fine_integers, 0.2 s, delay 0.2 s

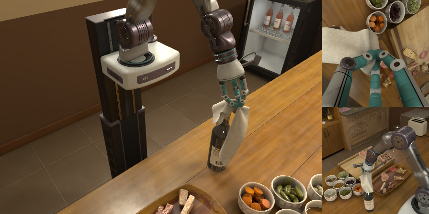R 499 51 343, 46 5 -89, 54 -81 23, 0, tips 0 -5 123, 3 2 125, -8 5 123. Camera 816 -501 779, -62 51 -60, 64 77 -1
49855,5050,34258,28140,9227,7040,0,0,-525,12323,323,187,12493,-802,463,12312

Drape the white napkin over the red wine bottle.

49872,5041,34249,28136,9227,7038,1165,0,807,11513,-1592,-922,10987,916,-548,11181
